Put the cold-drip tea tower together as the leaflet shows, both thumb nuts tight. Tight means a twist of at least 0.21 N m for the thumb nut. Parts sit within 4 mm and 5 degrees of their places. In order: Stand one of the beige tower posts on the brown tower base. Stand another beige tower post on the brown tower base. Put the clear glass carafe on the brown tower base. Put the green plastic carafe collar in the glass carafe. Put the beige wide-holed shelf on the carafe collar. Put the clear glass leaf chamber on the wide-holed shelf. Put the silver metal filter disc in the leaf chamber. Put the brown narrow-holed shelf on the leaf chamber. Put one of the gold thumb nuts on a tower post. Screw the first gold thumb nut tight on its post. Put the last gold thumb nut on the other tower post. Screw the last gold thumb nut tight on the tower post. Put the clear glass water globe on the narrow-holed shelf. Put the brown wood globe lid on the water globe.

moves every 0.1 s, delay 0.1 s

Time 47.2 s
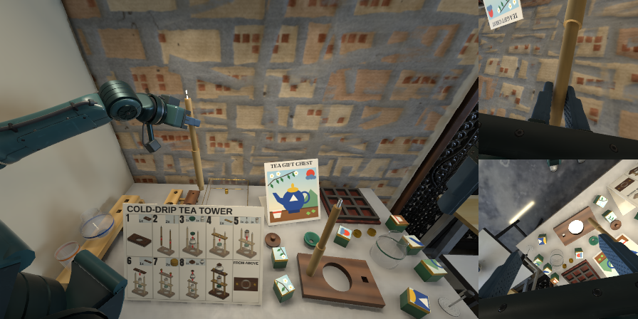C533 R578546285500600500410500545110e622525234 L464553383545550574415500552018e382542296 E527533

B505480503
B505477504
B506475504
B507472504
B508470505
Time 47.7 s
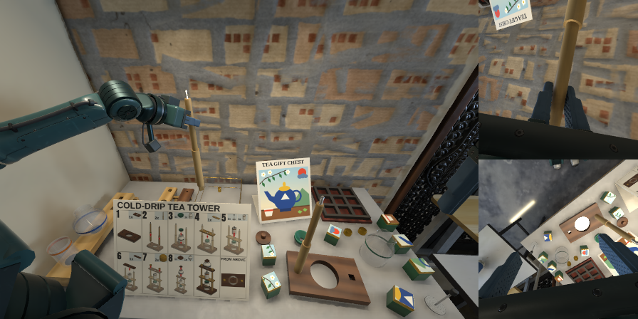C534 R578546285500600500410500545110e624525234 L464553383545550574415500552018e383542295 E527533

B508467505
B508465505
B509464506
B509464506
L500500500 B509463506
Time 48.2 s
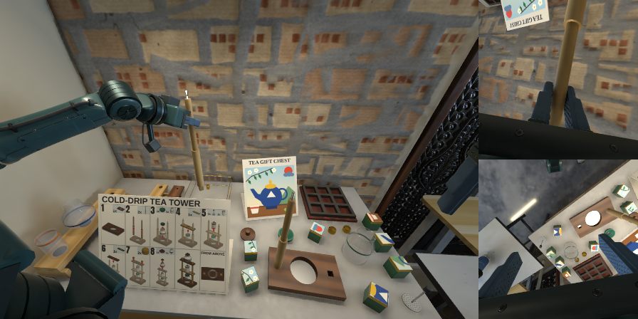C533 R577546285500600500410500545110e622525235 L464553383545550574414500552018e382542296 E527533

B509462506
B509462506
B509463506
B509463506
B509465506
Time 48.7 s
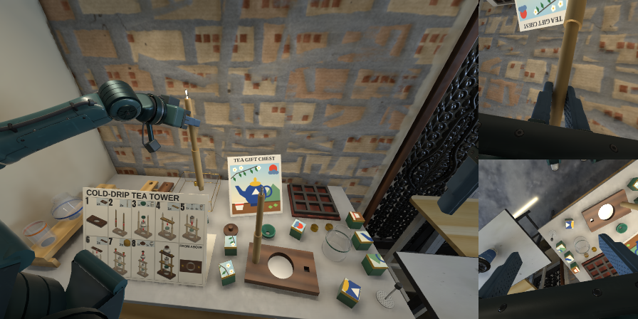C533 R577546285500600500410500545110e624525234 L464553382545550574414500552018e384542295 E527533

B509467505
B508468505
B507470505
B506473504
B506476503
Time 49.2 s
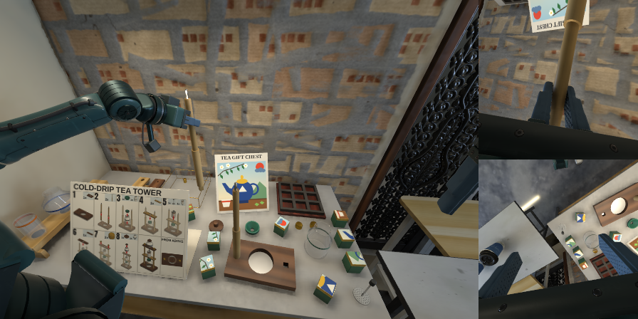C534 R577546285500600500410500545110e624525234 L464553382545550574414500552018e383542295 E527533

B505478503
B505481503
B504485503
B503489502
B501493501
